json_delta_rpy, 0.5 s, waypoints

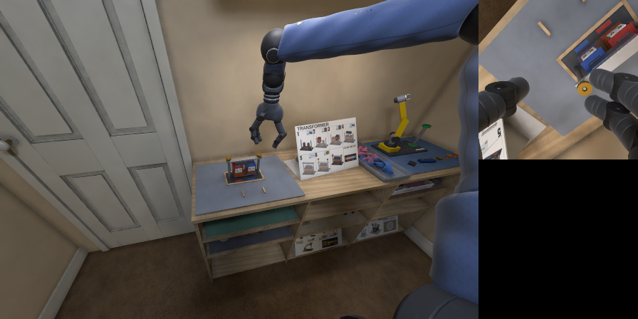R 728 -275 269, 1 0 -100, 72 70 0, 60, tips 0 -42 176, 15 41 178, -15 40 178. Camera 140 -24 627, 79 -17 -59, -21 -98 0

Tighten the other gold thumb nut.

{"arm": {"position": {"x": -0.6, "y": -2.2, "z": 0.0}, "rotation": {"roll": 0.5, "pitch": 0.2, "yaw": 0.0}, "thumb": {"thumb_x": 0.0, "thumb_y": 0.2, "thumb_z": 0.1}, "index": {"index_x": 0.0, "index_y": 1.1, "index_z": -0.4}, "middle": {"middle_x": 0.0, "middle_y": 0.7, "middle_z": -0.1}}}
